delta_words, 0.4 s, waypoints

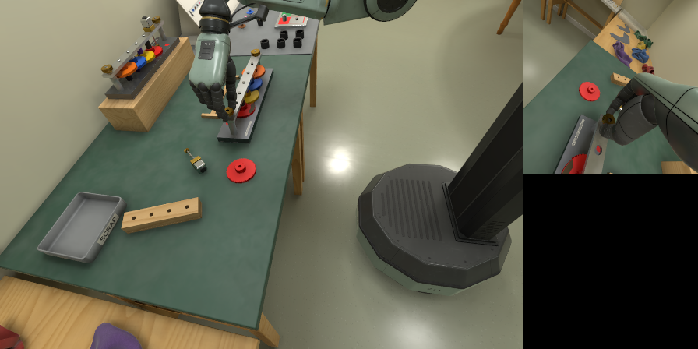R -144 393 519, -1 100 0, -35 0 -94, 10, tips 21 35 149, 22 76 150, 8 54 75, -13 52 68. Base. Camera 1310, -12 78 61, 99 15 0

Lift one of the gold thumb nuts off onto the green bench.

R left 1 down 1 ccw 20 close 10t500515496i502484495m500500500r500500500 B500500500
